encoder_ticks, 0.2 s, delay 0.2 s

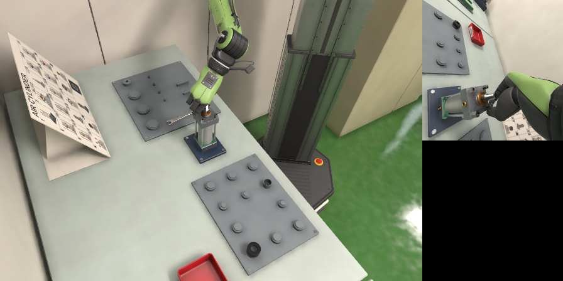R joints -20 42 112 -67 32, 371 -436 158, -11 -38 -92, 96 -28 0, 0, tips 14 36 124, 16 58 125, 6 44 65, -10 42 57. Torso joints 946. Base. Camera 1085 -334 881, -64 -5 -77, -11 99 3
1821,2525,3319,1290,2410,0,14,36,124,16,58,125,6,44,65,-10,42,57,946,0,0,2048

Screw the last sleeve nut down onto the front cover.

1848,2515,3314,1216,2561,0,17,48,120,18,46,121,6,45,63,-10,42,57,946,0,0,2048
